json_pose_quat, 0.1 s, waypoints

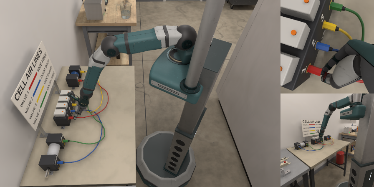R 552 387 47, 12 75 -65, 34 -64 -69, 0, tips 9 41 123, 16 55 125, 7 45 63. Base. Camera -170 784 1107, 33 -57 -75, -86 -52 1
{"arm": {"position": [0.552, 0.387, 0.047], "rotation": [0.402, -0.897, -0.134, -0.126], "gripper": 0.000, "thumb": [0.009, 0.041, 0.123], "index": [0.016, 0.055, 0.125], "middle": [0.007, 0.045, 0.063]}, "base": [0.000, 0.000, 0.000]}

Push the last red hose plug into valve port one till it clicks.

{"arm": {"position": [0.549, 0.385, 0.048], "rotation": [0.407, -0.893, -0.138, -0.133], "gripper": 0.001, "thumb": [0.017, 0.056, 0.117], "index": [0.020, 0.036, 0.117]}}
